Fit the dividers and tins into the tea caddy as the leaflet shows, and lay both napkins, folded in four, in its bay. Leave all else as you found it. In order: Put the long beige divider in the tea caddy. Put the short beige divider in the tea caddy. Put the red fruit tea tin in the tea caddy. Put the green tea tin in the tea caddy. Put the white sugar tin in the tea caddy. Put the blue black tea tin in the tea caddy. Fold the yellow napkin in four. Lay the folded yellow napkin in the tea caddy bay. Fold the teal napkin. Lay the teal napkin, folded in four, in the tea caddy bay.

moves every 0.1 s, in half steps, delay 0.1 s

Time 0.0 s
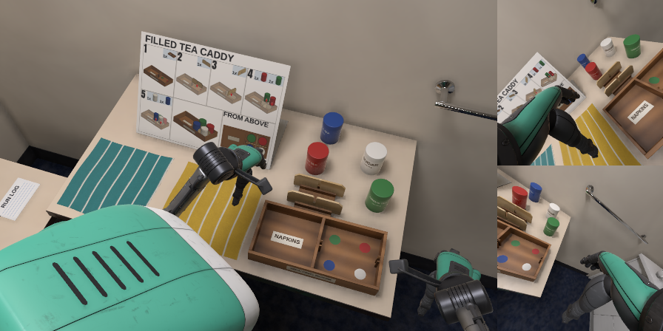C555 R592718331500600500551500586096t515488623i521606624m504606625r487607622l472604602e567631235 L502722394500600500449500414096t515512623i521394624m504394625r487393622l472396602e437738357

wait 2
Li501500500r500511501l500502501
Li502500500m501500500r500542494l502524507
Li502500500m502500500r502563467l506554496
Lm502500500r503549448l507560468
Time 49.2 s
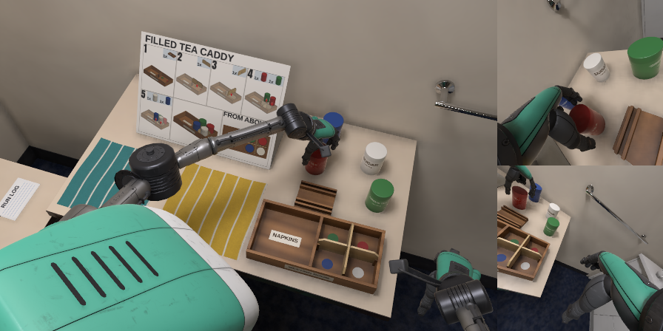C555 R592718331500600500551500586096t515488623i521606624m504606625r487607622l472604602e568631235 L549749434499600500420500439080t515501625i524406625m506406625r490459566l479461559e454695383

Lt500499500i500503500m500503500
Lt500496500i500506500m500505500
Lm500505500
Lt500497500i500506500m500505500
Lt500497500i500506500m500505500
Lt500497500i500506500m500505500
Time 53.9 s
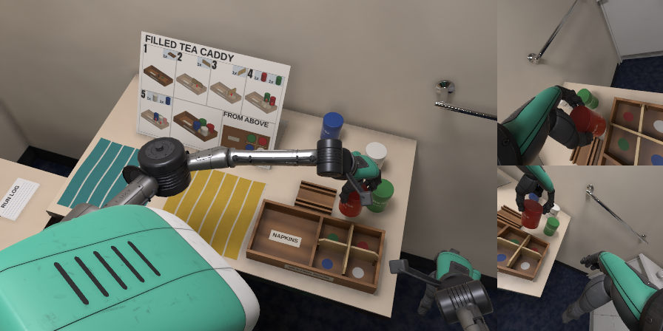C555 R592718331500600500551500586096t515488623i521606624m504606625r487607622l472604602e567631235 L567729387500600500413500451051t515490624i524425625m506423625r490458556l478458551e461689381

L527502442500504500500
L524504445500504500500e526494480
L523508453500504500500e523486483
L522508461e522480487
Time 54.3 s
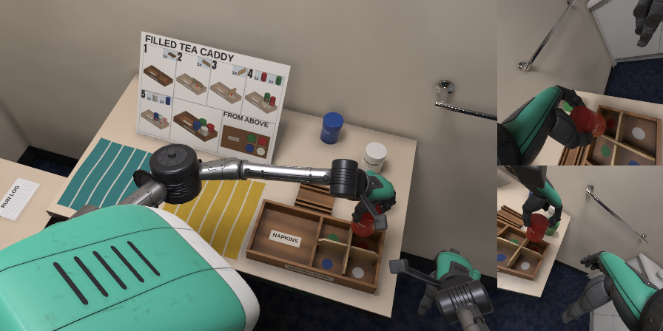C555 R592718331500600500551500586096t515488623i521606624m504606625r487607622l472604602e567631235 L572730376500600500412500453051t515490624i524425625m506423625r490458556l478458551e465689378

L513508477
hold
hold
L498498499
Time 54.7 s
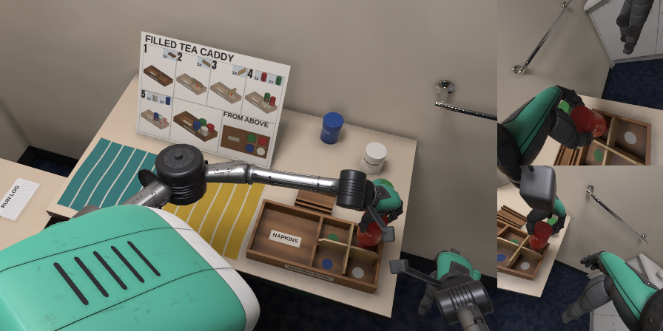C555 R592718331500600500551500586096t515488623i521606624m504606625r487607622l472604602e567631235 L575731372500600500411500454051t515490624i524425625m506423625r490458556l478458551e469687376

hold
hold
hold
L500504500
L500508500e500496500
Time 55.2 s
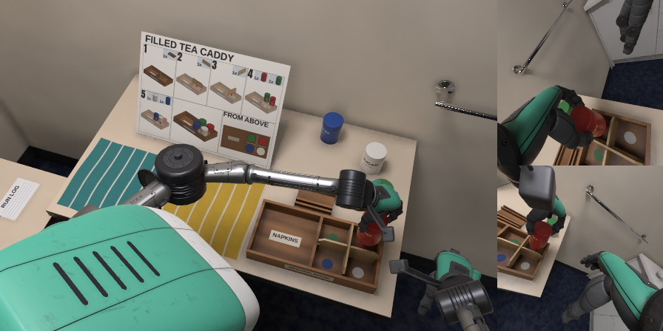C555 R592718331500600500551500586096t515488623i521606624m504606625r487607622l472604602e567631235 L575731372500600500411500454051t515490624i524425625m506423625r490458556l478458551e468687376

L500512500
L500510500e499494502
L498512499
L498510499
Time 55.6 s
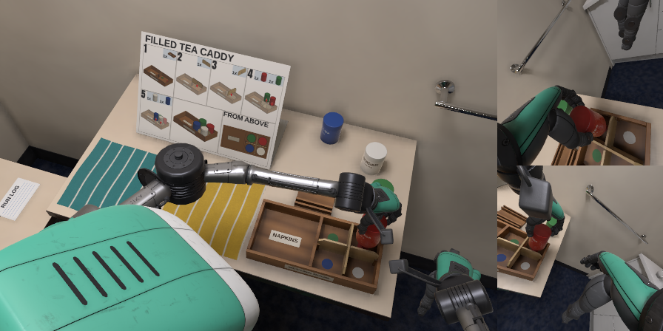C555 R592718331500600500551500586096t515488623i521606624m504606625r487607622l472604602e567631235 L575734372500600500411500454051t515490624i524425625m506423625r490458556l478458551e469686376

L498510499
L498512499e498496499
L498512499
L500510500
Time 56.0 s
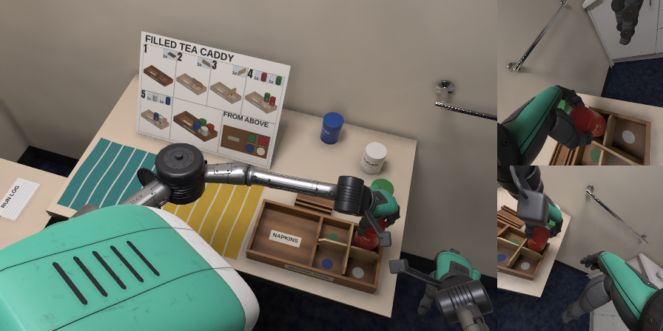C555 R592718331500600500551500586096t515488623i521606624m504606625r487607622l472604602e567631235 L574736372500600500411500454051t515490624i524425625m506423625r490458556l478458551e468686376

L500512500
L500512500
L498512499
L498510499
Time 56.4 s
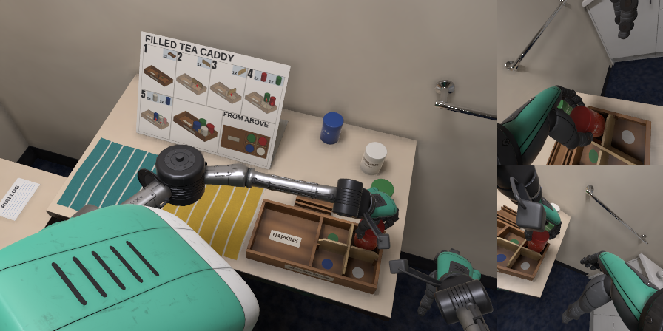C555 R592718331500600500551500586096t515488623i521606624m504606625r487607622l472604602e568631235 L575739372500600500411500454051t515490624i524425625m506423625r490458556l478458551e468687376

L500508500
L500510500
L500510500
L500510500
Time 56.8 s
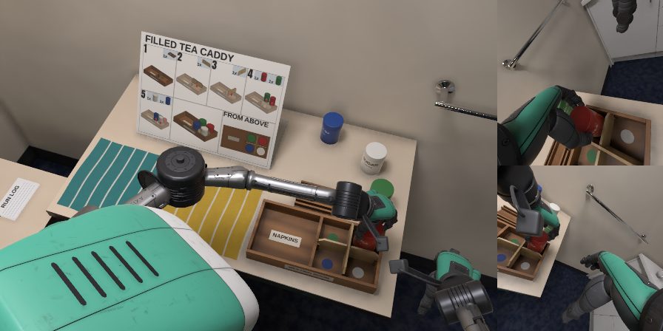C555 R592718331500600500551500586096t515488623i521606624m504606625r487607622l472604602e568631235 L574742372500600500411500454051t515490624i524425625m506423625r490458556l478458551e468688375

L501508498
L499510497
L498510499
L498506499
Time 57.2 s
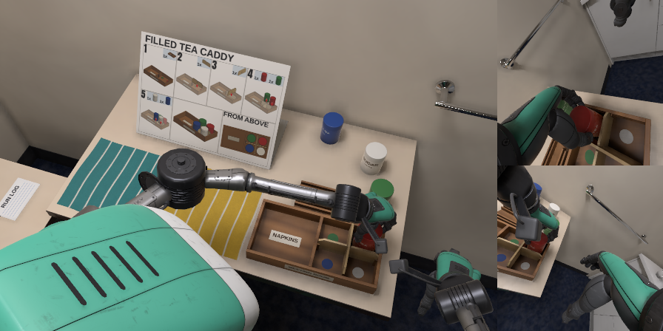C555 R592718331500600500551500586096t515488623i521606624m504606625r487607622l472604602e568631235 L574744372500600500411500454051t515490624i524425625m506423625r490458556l478458551e468690375

hold
hold
L500500500
L502504501
L503506499
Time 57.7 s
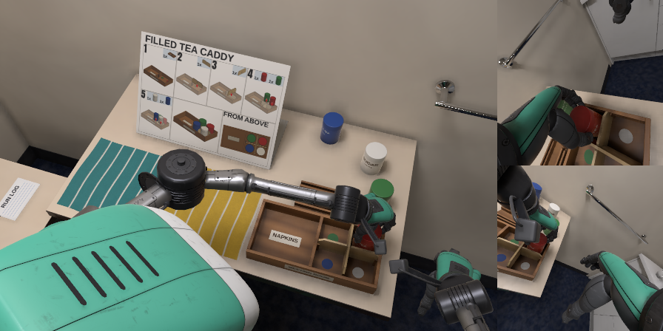C555 R592718331500600500551500586096t515488623i521606624m504606625r487607622l472604602e568631235 L574745372500600500411500454051t515490624i524425625m506423625r490458556l478458551e468690375

L503508499
L500508500
L500506500
L497506501
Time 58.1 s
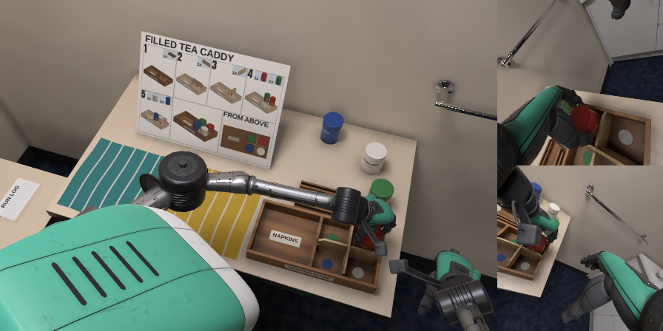C555 R592718331500600500551500586096t515488623i521606624m504606625r487607622l472604602e568631235 L575746372500600500411500454051t515490624i524425625m506423625r490458556l478458551e469691374

L497506501
hold
L500498500
hold
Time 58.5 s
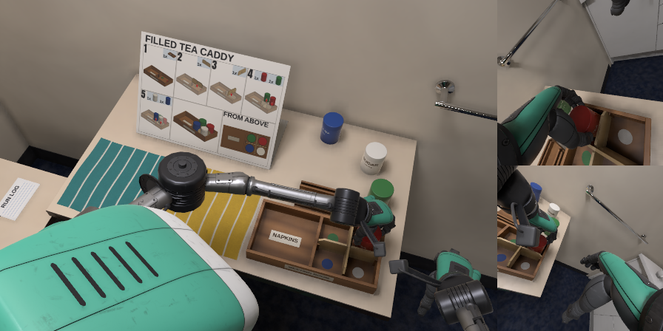C555 R592718331500600500551500586096t515488623i521606624m504606625r487607622l472604602e568631235 L575747372500600500411500454051t515490624i524425625m506423625r490458556l478458551e469691374

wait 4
Lt500492500i499504500m500504499
Lt500499500i500501500m500501500
Lt500501500i500499500m500499500
Lt500501500i500498500m500498500
Lt500501500i500498500m500498500
Lt500502500i500497500m500497500
Lt500507500i500489500m500490500r500501502l500501502
Lt500506500r500501506l500501503
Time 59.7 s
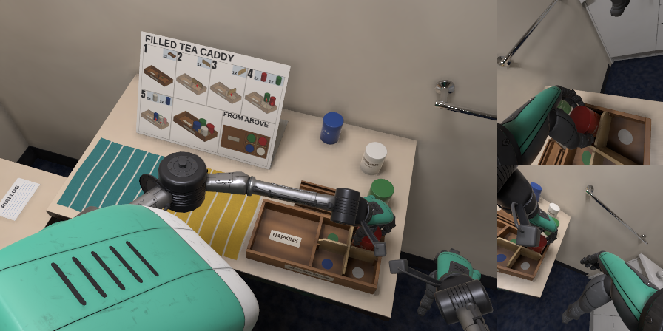C555 R592718331500600500551500586096t515488623i521606624m504606625r487607622l472604602e568631235 L575747372500600500411500454057t515493625i524422625m506420626r490458556l478458551e469691374

Lt500502500i500493500r500501506l501503504
Lt500498500r500500503l501501505
Li500499500r500500502
Lr500500502l500500503
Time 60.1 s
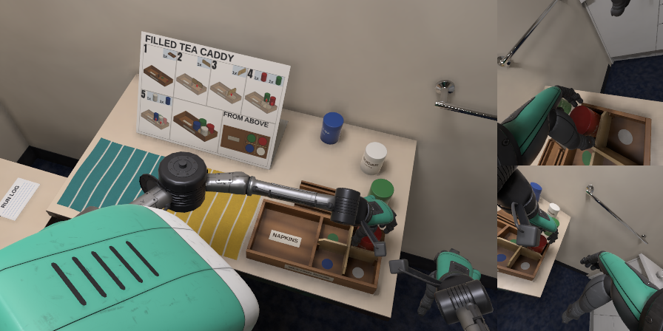C555 R592718331500600500551500586096t515488623i521606624m504606625r487607622l472604602e568631235 L575747372500600500411500454071t515497625i524412625m506411626r490459562l479461556e469691374

L500500500r500500502
Lr500500502l500500502
Lr500500502
L500494500
L500486500
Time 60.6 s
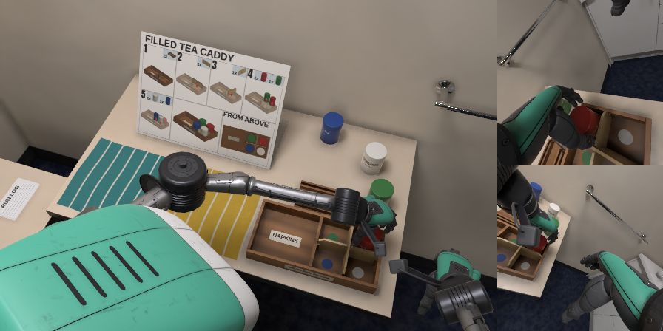C555 R592718331500600500551500586096t515488623i521606624m504606625r487607622l472604602e568631235 L575747372500600500411500454070t515496625i524411625m506411626r490459566l478461560e469691374

L498476499
L498470499
L498468499
L500470500
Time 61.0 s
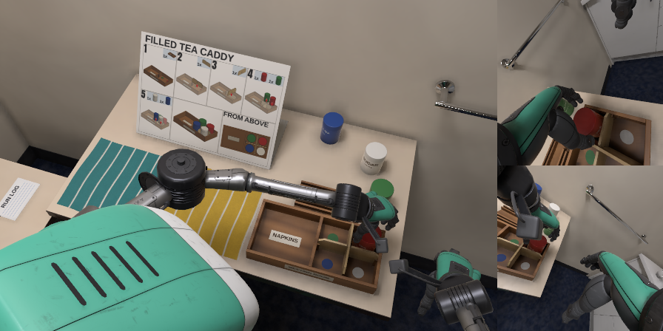C555 R592718331500600500551500586096t515488623i521606624m504606625r487607622l472604602e568631235 L575741372500600500411500454070t515496625i524411625m506411626r490459566l478461560e468689375

L500476500
hold
hold
hold
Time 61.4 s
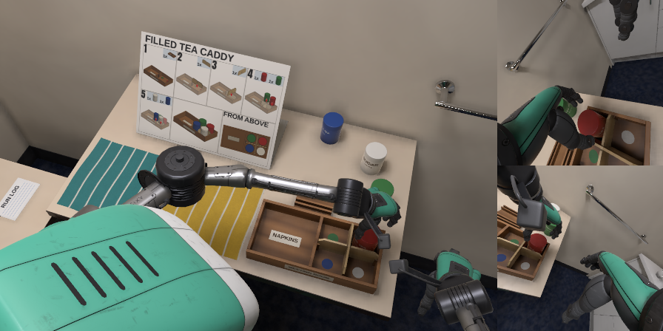C555 R592718331500600500551500586096t515488623i521606624m504606625r487607622l472604602e568631235 L575738372500600500411500454070t515496625i524411625m506411626r490459566l478461560e468688375

hold
Ri501500500r500494501l500499500
Ri502500500m501500500r500467498l502482507
Rm502500500r502439474l505451500
Rr502447453l507439474
Ri501500500r504473453l505459452
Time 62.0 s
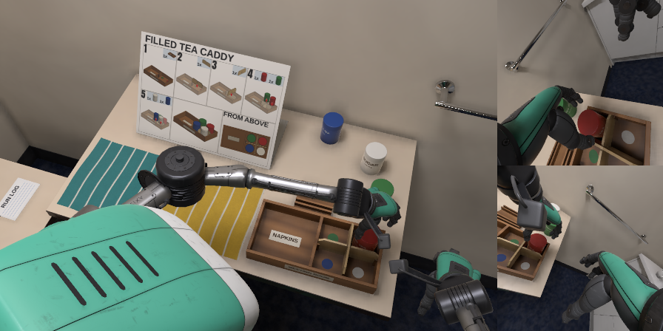C555 R592718331500600500551500586096t515488623i523605624m505606625r486567616l473580609e568631235 L575738372500600500411500454070t515496625i524411625m506411626r490459566l478461560e468688375

Rl503486463
Rr500499492l500500483
Rr500500498
Rr500500498l500501497e507512492
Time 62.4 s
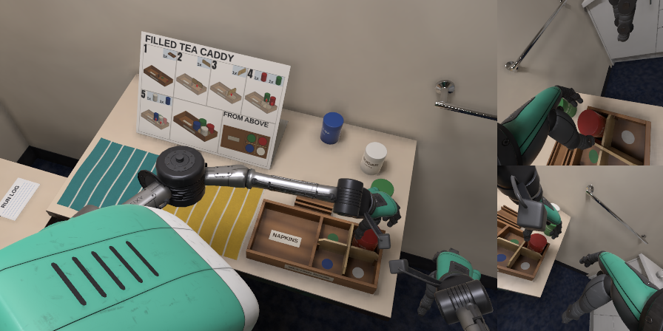C555 R592718331500600500551500586096t515488623i524605624m506606625r490540570l478538562e568631235 L575738372500600500411500454070t515496625i524411625m506411626r490459566l478461560e468688375

Rr500500498e519538477
Rr500500498e527560467
Rr500500498e529570468
Rl501500500e525570471
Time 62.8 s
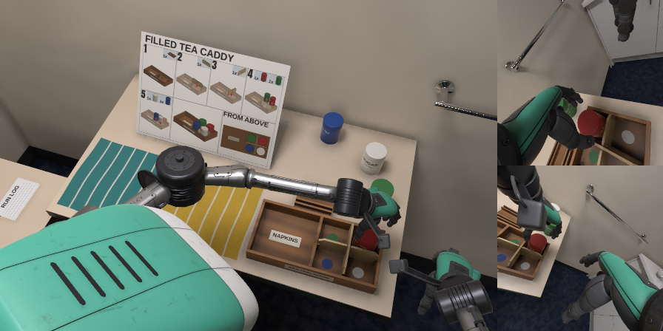C555 R592718331500600500551500586096t515488623i524605624m506606625r490540567l478539560e572641229 L575738372500600500411500454070t515496625i524411625m506411626r490459566l478461560e468688375

Re523568478
Re519564483
Rt500502500i500496501m500498500e516558486 L498498499
R505500510500498500500t500507501i500492501m500493500 L485494501
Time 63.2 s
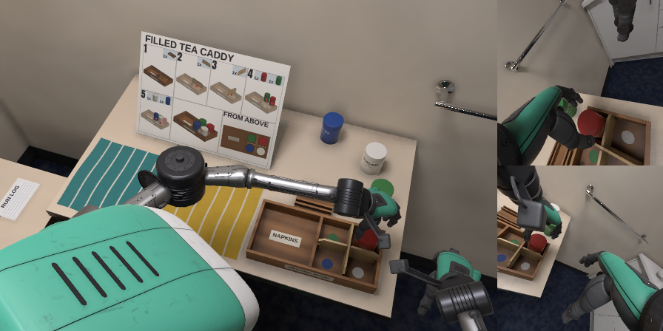C555 R592718331500600500551500586096t515488623i524605624m506606625r490540566l479539560e576655225 L575738372500600500411500454070t515496625i524411625m506411626r490459566l478461560e468688375

R512500526500494500500t500509501i500493501m500489500 L466486505
R516502538498492499500t500507501i500495500m500495500 L452480510
R520502544500490500500t500505500i500496500m500495500 L445478512500500500500e451488535
R522506546500490500500t500505501i500498500m500498500l500500499 L438478512
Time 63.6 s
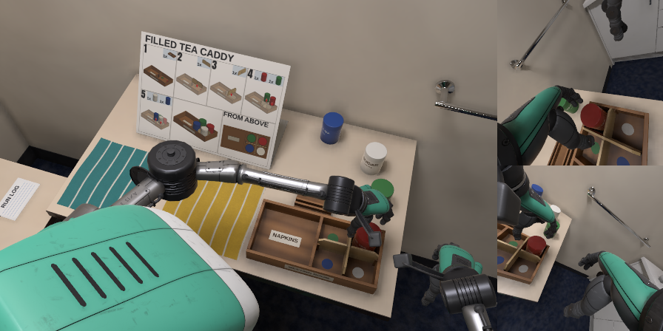C555 R594718335500600500548500588085t515497624i524597626m506597625r490540566l479539560e581664229 L569736373500600500411500454070t515496625i524411625m506411626r490459566l478461560e463687380

R523508549501490498500t500501500m500499500l500500499e523624555 L432478512
R521510552501488498500m500499500l501500500 L424480515
R519508558501486498500l500500501 L417482517499498502500
R517510559500486500500 L412482519499494502500
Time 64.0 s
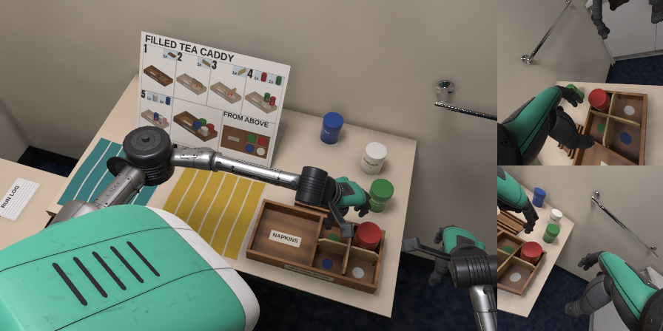C555 R600720346500600500540500591080t515500625i524595626m506595625r490540566l479539559e586688240 L555731376501600501411501454070t515496625i524411625m506411626r490459566l478461560e450685387

R516510561501484498500 L410482521499494502500e417488523
R512510562501484498500 L406482524499494502500
R507508564501484498500 L404482525
R496508569501484498500 L402484524499496502500
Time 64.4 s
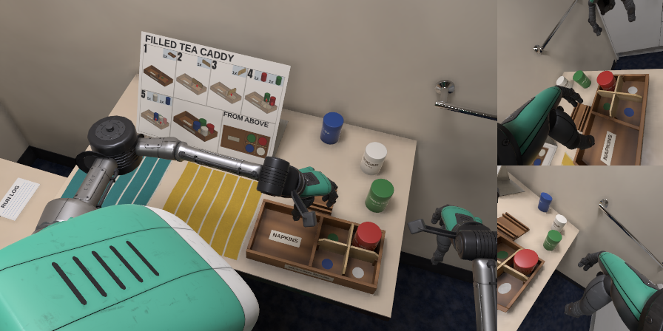C555 R603722359500600500530501596080t515499624i524595626m506594625r490540566l478539560e586700256 L536728380501600501413501450070t515496625i524411625m506411626r490459566l478461560e432684392

R489510572501484498500 L399488521499494502500e401490498
R481512576503484499500 L398490523497494501500
R475514576502486501500 L399490527497494501500
R472514571500486500500 L402492530499494502500
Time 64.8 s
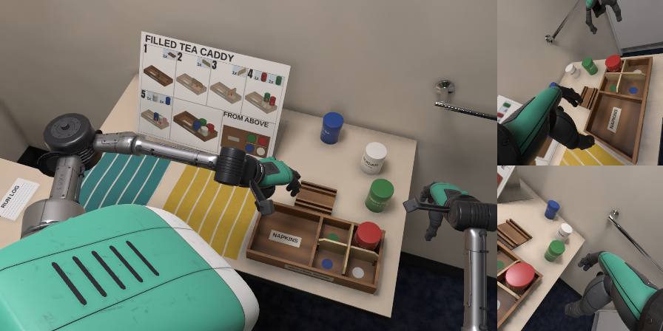C555 R600725376500600500516500599080t515499624i524595626m506594625r490540566l478539560e584705276 L512724386501600500415501447070t515496625i524411625m506411626r490459566l478461560e404682391

R470514566501484498500 L404492529499494502500
R472518560503486499500 L406492526499496502500e404482459
R478524556503488499500 L408490524499496502500
R480526548503488499500 L416490521499496502500
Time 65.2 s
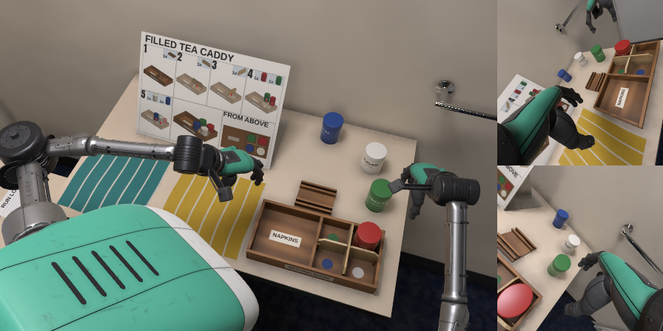C555 R594729390500600499506501600080t515499624i524595626m506594625r490540566l478539560e580705289 L492723392501600501418501443070t515496625i524411625m506411626r490459566l478461560e384679382

R480526544502490501500 L426494518499496502500
R482528538500494500500 L434496517500496500500
R483528534501494498500 L441498517500496500500
R483526528 L448498515499496502500
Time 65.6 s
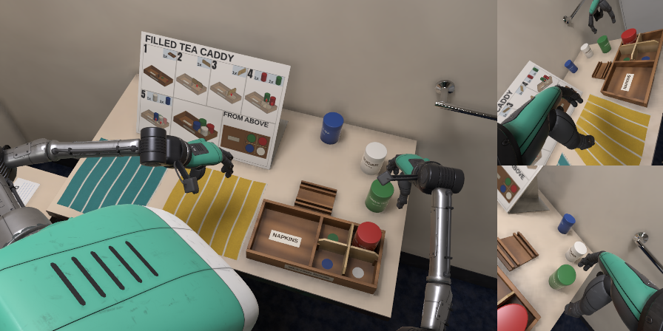C555 R591734398500600499499501600080t515499624i524595626m506594625r490540566l478539560e577706295 L478722395500600501419501441070t515496625i524411625m506411626r490459566l478461560e373678374

R486524522502496501500 L454498511
R491516514 L472498507500498500500
R496506505500498500500
L500500500
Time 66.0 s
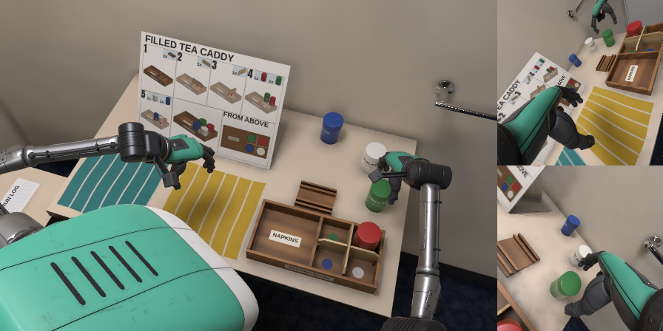C555 R588739403500600500496500600080t515499624i524595626m506594625r490540566l478539560e574707299 L469721398500600501420501439070t515496625i524411625m506411626r490459566l478461560e365676366

L500500500
hold
hold
R499508502
R499520502
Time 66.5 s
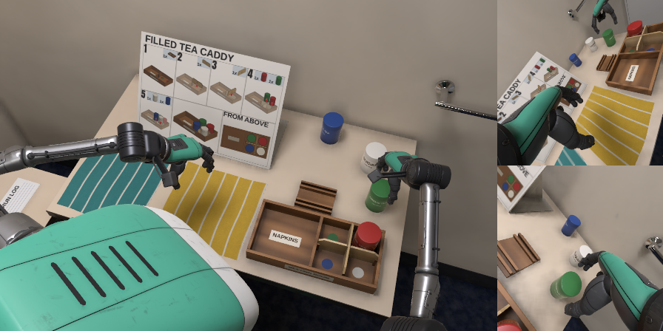C555 R588740404500600500496500600080t515499624i524595626m506594625r490540566l478539560e574707299 L469721398500600501421500439070t515496625i524411625m506411626r490459566l478461560e365676366

R499530502
R501532503
R501530503
R499524502
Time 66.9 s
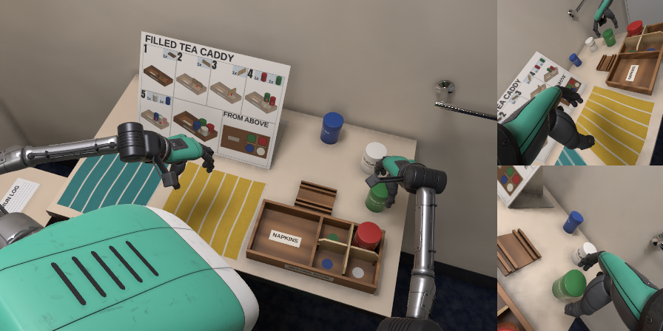C555 R588745404500600500496500600080t515499624i524595626m506594625r490540566l478539560e573708299 L469721398500600501421500439070t515496625i524411625m506411626r490459566l478461560e365676366

R497514501
hold
hold
hold
hold
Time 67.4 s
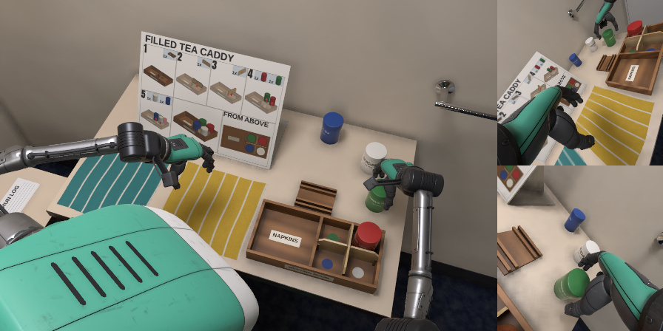C555 R588748404500600500496500600080t515499624i524595626m506594625r490540566l478539560e572709299 L469721398500600501421500439070t515496625i524411625m506411626r490459566l478461560e365676366

Rt500503500i500498500m501497500
Rt500505500i500496500m501495500
Ri500496500m500495500
Rt500505500i500496500m500495500
Rt500505500i500496500m500495500
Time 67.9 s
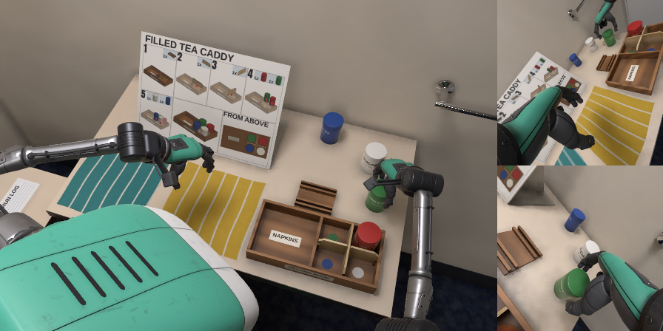C555 R588748404500600500496500600071t515504624i524591626m506589625r490540566l478539560e572709299 L469721398500600501421500439070t515496625i524411625m506411626r490459566l478461560e365676366

Ri500496500m500495500
Rt500504500i500496500m500495500
Rt500504500i500496500m500495500
Rt500504500i500496500m500495500
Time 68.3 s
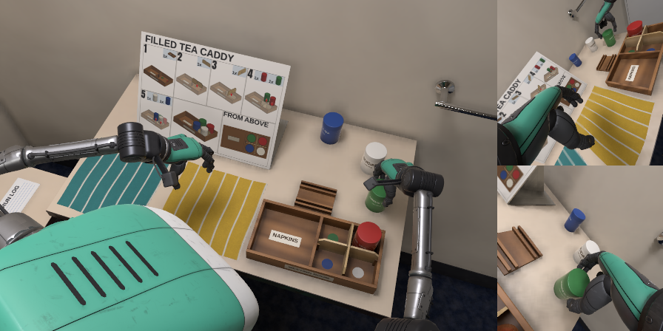C555 R588748404500600500496500600059t515510624i524585626m506582625r490540566l478539560e572709299 L469721398500600501421500439070t515496625i524411625m506411626r490459566l478461560e365676366

Rt500504500i500495500m500495500
Rt500504500i500495500m500495500
Rt500499500i500495500m500500499
Rt500502500i500499500m500499500
Rt500508499i500498499m500497499r500501499l500500499
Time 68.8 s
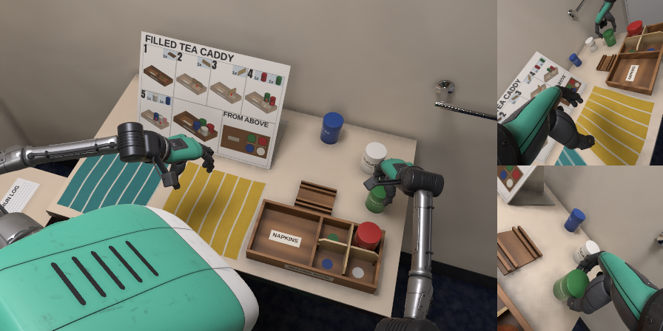C555 R588748404500600500496500600054t515510624i524580626m506579625r490540566l478539560e572709299 L469721398500600501421500439070t515496625i524411625m506411626r490459566l478461560e365676366

Rt501514499i500496499m500494499r500500497l501500497
Rt501514499i499495500m500493499
Rt501514499i499493500m500492499r500500497l501501497
R500496500r500500497l501500497
R501484498r500500497l501500498
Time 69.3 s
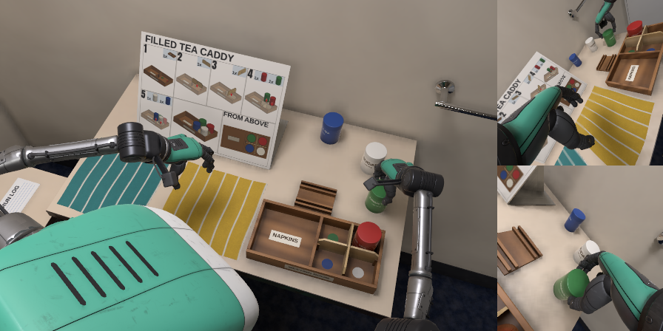C555 R588748404500600500496500600052t515513624i524580626m506579625r490540563l479539557e572709299 L469721398500600501421500439070t515496625i524411625m506411626r490459566l478461560e365676366

R499470497r500500497l500500498
R499458497
R497454497500498500500r500501497l500500498
R488452493500494500500
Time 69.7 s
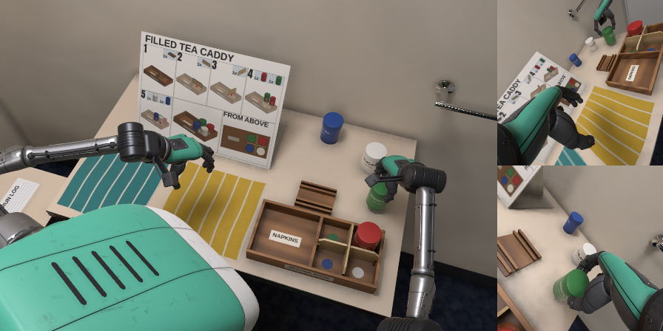C555 R587743404500600500496500600051t515513625i524580626m506578626r490540560l479540554e573708299 L469721398500600501421500439070t515496625i524411625m506411626r490459566l478461560e365676366

R472452488500488500500l500501498
R456454480500486500500
R444460473500486500500r500501499e514498479
R440474466500484500500
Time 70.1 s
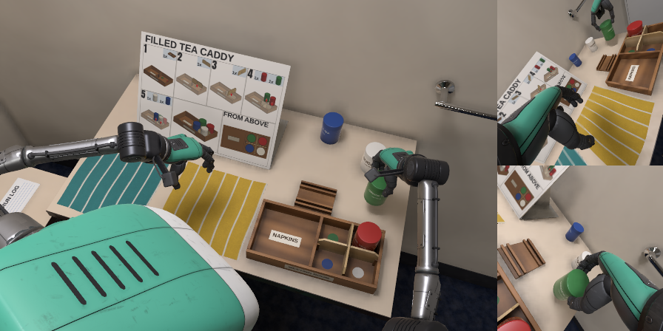C555 R580732401500600500487500599051t515513625i524580626m506578626r490541557l478541552e575706296 L469721398500600500421500439070t515496625i524411625m506411626r490459566l478461560e365676366

R444486461499480502500t500514498r499501499l500501499
R447492459499478502500
R447494458497476501500
R451496454497476501500m500492498r500502499
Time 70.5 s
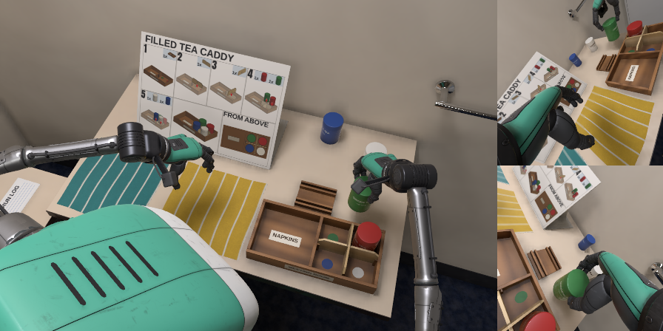C555 R570729394500600500475500597051t515513624i524580626m506578626r490542556l478541551e577708292 L469721398500600500421500439070t515496625i524411625m506411626r490459566l478461560e365676366

R455498454499478502500
R463504455499482502500
R473508456500484500500
R479510463500488500500
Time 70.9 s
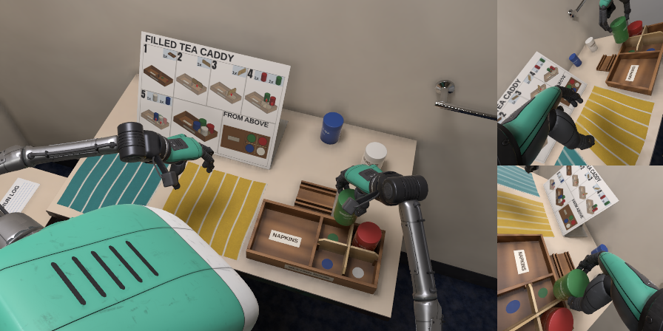C555 R560729384500600500461500592051t515513624i524580626m506578625r490543555l478542551e578710285 L469721398500600500421500439070t515496625i524411625m506411626r490459566l478461560e365676366

R485510471499490502500
R491506484
hold
hold
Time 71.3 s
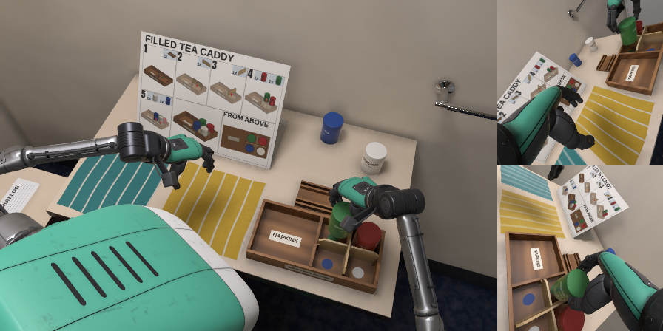C555 R557731378500600500454500589051t515513624i524580626m506578625r490543555l478542551e579712280 L469721398500600501421500439070t515496625i524411625m506411626r490459566l478461560e365676366

R500500500
hold
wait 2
R496502501
R491504501
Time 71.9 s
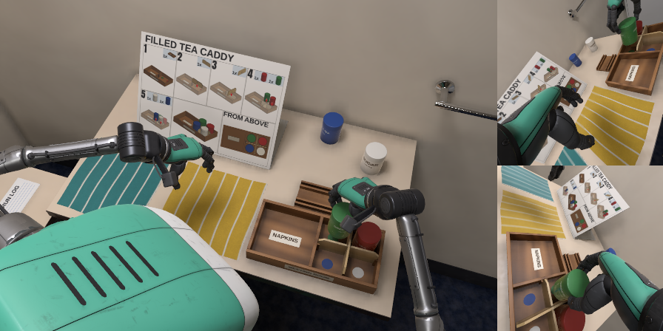C555 R557731378500600500454500589051t515513624i524580626m506578625r490543555l478542551e579712280 L469721398500600501421500439070t515496625i524411625m506411626r490459566l478461560e365676366

R491508501
R493510502
R497512501
R497510501
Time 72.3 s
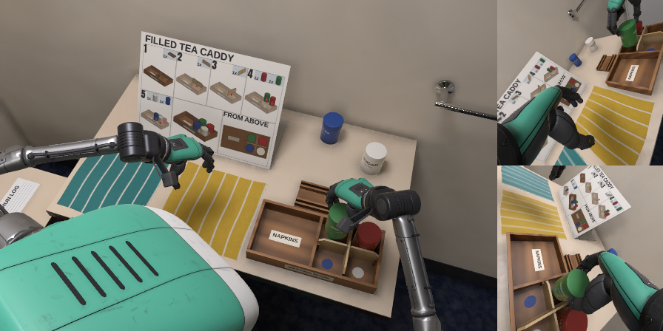C555 R556733378500600500454500589051t515513624i524580626m506578625r490543555l478542551e579713280 L469721398500600501421500439070t515496625i524411625m506411626r490459566l478461560e365676366

R500510500
R500510500
R500510500
R498510499
